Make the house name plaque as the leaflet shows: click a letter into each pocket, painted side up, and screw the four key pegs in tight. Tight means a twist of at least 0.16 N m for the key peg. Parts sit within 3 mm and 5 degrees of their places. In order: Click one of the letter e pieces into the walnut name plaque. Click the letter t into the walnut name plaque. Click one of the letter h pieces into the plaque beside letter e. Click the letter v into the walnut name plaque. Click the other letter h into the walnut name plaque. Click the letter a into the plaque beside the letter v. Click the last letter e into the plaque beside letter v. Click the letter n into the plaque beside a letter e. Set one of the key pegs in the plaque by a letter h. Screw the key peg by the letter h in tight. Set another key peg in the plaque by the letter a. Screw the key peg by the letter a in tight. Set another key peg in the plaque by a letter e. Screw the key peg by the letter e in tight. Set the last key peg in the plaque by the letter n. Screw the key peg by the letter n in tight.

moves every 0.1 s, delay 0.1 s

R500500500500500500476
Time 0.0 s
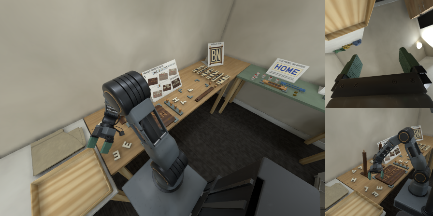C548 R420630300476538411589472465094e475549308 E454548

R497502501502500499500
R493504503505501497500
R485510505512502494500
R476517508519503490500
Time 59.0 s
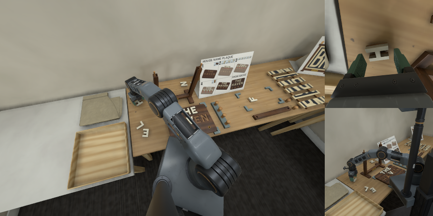C560 R450679370500600499578500563070e499594311 E517560

R499509498
R499510498
R499508500
R500507500
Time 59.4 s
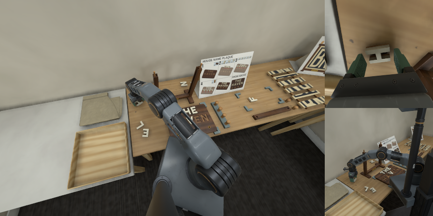C560 R450683369500600500578500563070e499597311 E517560

R500505500
R500502500
hold
R501500500500501500460
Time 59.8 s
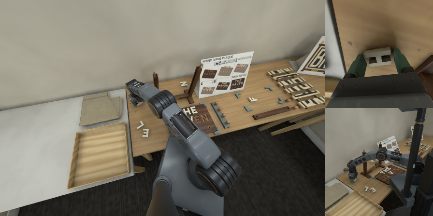C560 R450684369500600500578500563070e498598311 E517560

R501500500500501500460
R500500500500500500460
R500500500500500500460
R500500500500500500460
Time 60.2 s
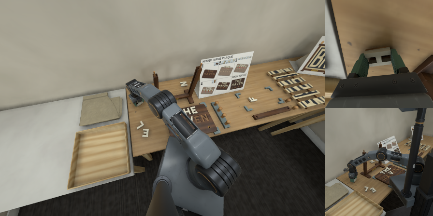C560 R450684369500600500578500562056e498597311 E517560

R500500500500500500490
R500499500500500500490
R500495500500500500490
R500491500
R500485500
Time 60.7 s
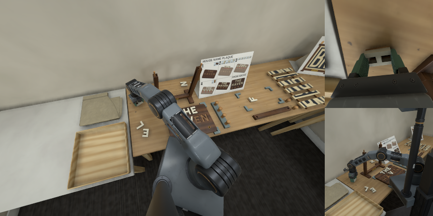C560 R450683369500600500578500562055e499596311 E517560

R500483500
R500488500
hold
hold
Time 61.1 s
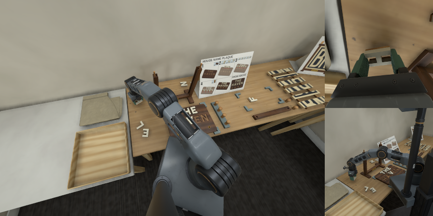C560 R450678369500600500578500562055e499593310 E517560

hold
hold
R500497500503499502500
R500493500505497504500
R501486497510495508500
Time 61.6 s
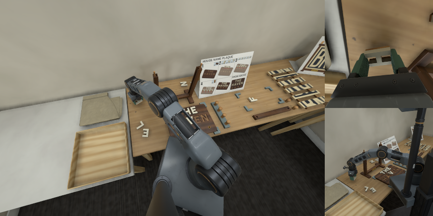C560 R450677369498600502578500563055e500589309 E517560

R502481493514493510500
R507478485517491512500
R512478478519489512500
R519481471520487511500
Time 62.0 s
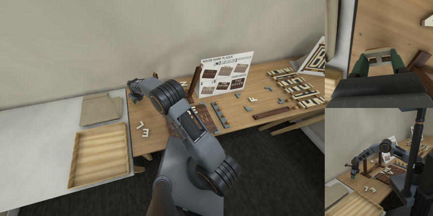C560 R452669365481596522570497571055e506568301 E517560

R526484465519485508500
R531489463516485504500
R533493464513486500500
R536497466510486496500
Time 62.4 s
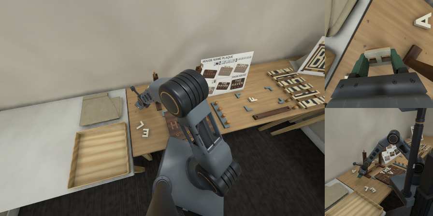C560 R463663350465584541554482582055e514552290 E517560

R541498466508486493500
R547500467507486489500
R551502469505485487500
R553505472502485484500
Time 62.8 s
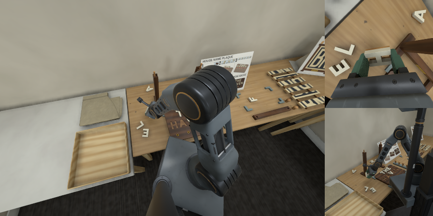C560 R481662336466583544532466588055e523545283 E517560

R555508475498485481500
R553511479494485481500
R549513484490486481500
R542515489487488483500
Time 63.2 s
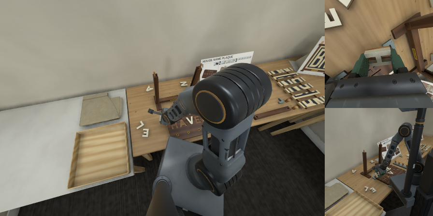C560 R501665327477590536506464593055e529542281 E517560

R534517492485489486500
R527518495485491489500
R519519496484492491500
R512518497486493493500
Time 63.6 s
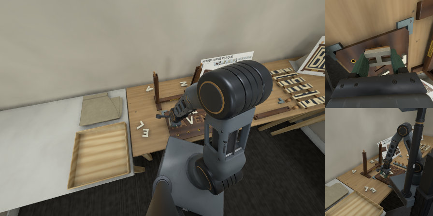C560 R517673322494599513483487598055e532545289 E517560

R506513498491495495500
R502508498495498498500
R500503499498499499500
hold
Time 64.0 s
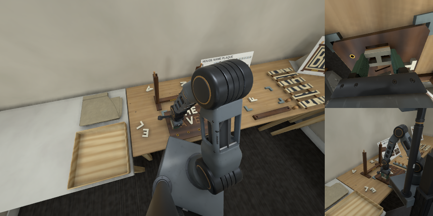C560 R519678322500600501477499597055e530549294 E517560

hold
R500502500
R499505500
R499505500500500499500
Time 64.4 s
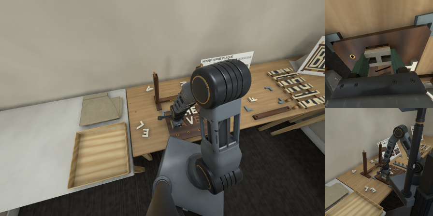C560 R519678322500600500476500597055e530549295 E517560

R500504500
R500504500
R501505500
R500505500
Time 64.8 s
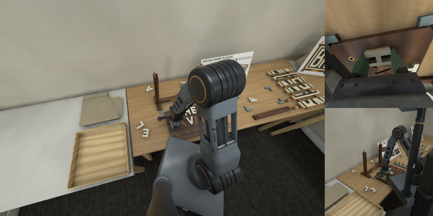C560 R519680322501600500476500597055e529551296 E517560

R500505500
R500504500
R500504500
R500502500
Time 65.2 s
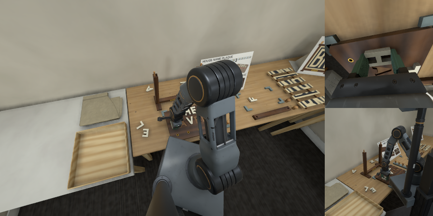C560 R519681322501600500476500597055e529551297 E517560

R500500500
R500499500
hold
hold
R500501500
R500502500500500500514
R500502500500500500508
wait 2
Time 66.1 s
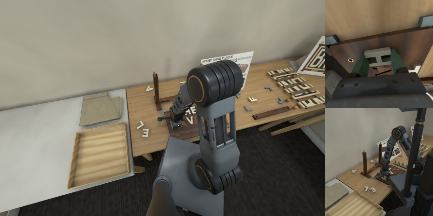C560 R519681322501600500476500597055e529551297 E517560

hold
hold
R500499500
R500492500
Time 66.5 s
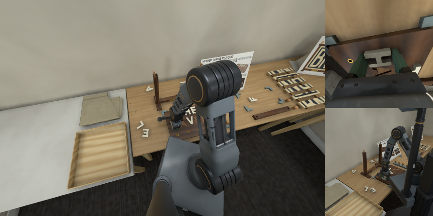C560 R519682321501600500476500597063e529552297 E517560

R500482501501500500500
R499469504504502502500
R496458508507504504507
R495449512509505505500
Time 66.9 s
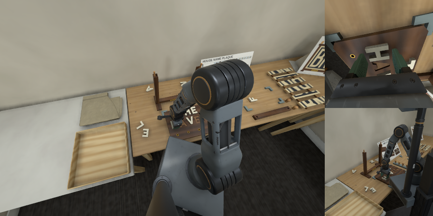C560 R519674322500600503477497597063e531547291 E517560

R493444515510505505500
R492442516510506505500
R492442516510506506500
R492442517510506506500
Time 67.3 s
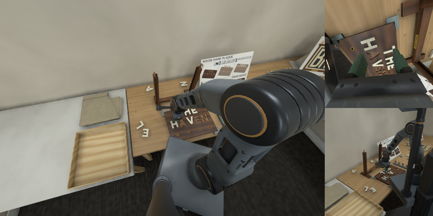C560 R516651328493598518486482597070e539536270 E517560

R492441518510506506500
R492441518510506506500
R492441519510506507500
R491441519510505507500
